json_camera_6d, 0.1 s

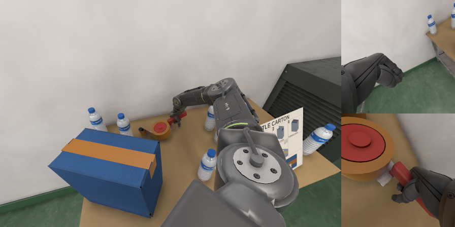R 39 73 864, 28 88 38, -56 -17 81, 0, tips 8 22 105, 20 32 75, 4 26 68, -7 21 69, -17 27 73. L -549 201 154, 0 75 66, 50 57 -65, 0, tips 10 -36 102, 19 -41 105, 3 -42 106, -11 -42 102, -23 -44 92. Base. Head -50 41. Camera 656, 0 -75 -66
{"right": {"position": [0.039, 0.073, 0.864], "rotation": [-0.778, 0.438, -0.449, -0.564, -0.175, 0.807], "gripper": 0.000, "thumb": [0.008, 0.022, 0.105], "index": [0.020, 0.032, 0.075], "middle": [0.004, 0.026, 0.068], "ring": [-0.007, 0.021, 0.069], "little": [-0.017, 0.027, 0.073]}, "left": {"position": [-0.549, 0.201, 0.154], "rotation": [0.866, -0.329, 0.376, 0.500, 0.568, -0.654], "gripper": 0.000, "thumb": [0.010, -0.036, 0.102], "index": [0.019, -0.041, 0.105], "middle": [0.003, -0.042, 0.106], "ring": [-0.011, -0.042, 0.102], "little": [-0.023, -0.044, 0.092]}, "base": [0.000, 0.000, 0.000], "head": [-0.874, 0.714]}

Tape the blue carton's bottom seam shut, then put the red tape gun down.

{"right": {"position": [0.039, 0.078, 0.867], "rotation": [-0.777, 0.434, -0.456, -0.569, -0.175, 0.804], "gripper": 0.001, "thumb": [0.007, 0.027, 0.105], "index": [0.020, 0.029, 0.073], "middle": [0.004, 0.025, 0.066], "ring": [-0.007, 0.021, 0.067], "little": [-0.014, 0.025, 0.068]}, "left": {"position": [-0.549, 0.201, 0.154], "rotation": [0.866, -0.330, 0.376, 0.500, 0.569, -0.653], "gripper": 0.000, "thumb": [0.010, -0.036, 0.102], "index": [0.018, -0.040, 0.105], "middle": [0.003, -0.041, 0.105], "ring": [-0.011, -0.042, 0.102], "little": [-0.023, -0.044, 0.092]}, "base": [0.000, 0.000, 0.001], "head": [-0.872, 0.713]}
